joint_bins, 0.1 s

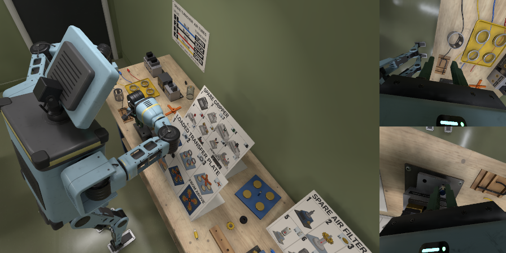R joints 95 3 -93 90 -99 86 -111, 402 65 51, 0 1 -100, -30 95 0, 15. L joints 106 66 -85 117 94 -96 -51, 401 325 172, 1 0 -100, 98 -21 1, 41. Torso joints 493. Base. Camera -39 -719 1170, 45 42 -79, 73 -68 6

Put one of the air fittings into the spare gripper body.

128 128 128 128 128 127 128 0 128 128 128 128 128 128 128 96 128 128 128 128
